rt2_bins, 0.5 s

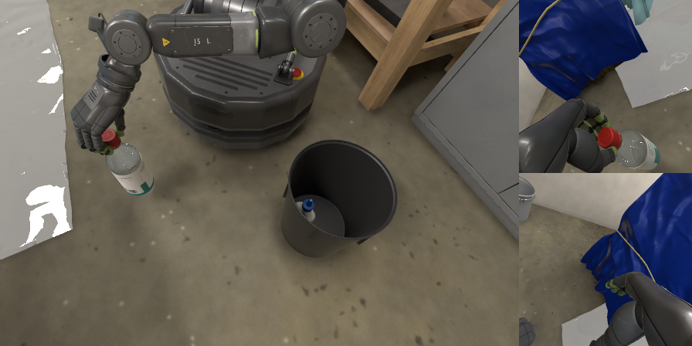R 555 -198 618, 0 0 -100, 100 0 0, 96, tips 15 -12 123, 21 106 124, 4 106 125, -13 107 122, -28 104 102. L 479 -114 303, 1 0 -100, -86 50 0, 26, tips 15 -28 124, 21 -70 126, 4 -68 125, -12 -62 122, -27 -64 110. Camera 720 256 807, -48 -9 -87, -33 94 8

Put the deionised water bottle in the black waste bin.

0 128 128 128 128 128 128 0 128 128 128 128 128 128 128 128 128 128 128 128 128 128 128 132 146 178 128 128 128 224 128 128 128 128 128 128 128 128 128 128 128 128 128 128 128
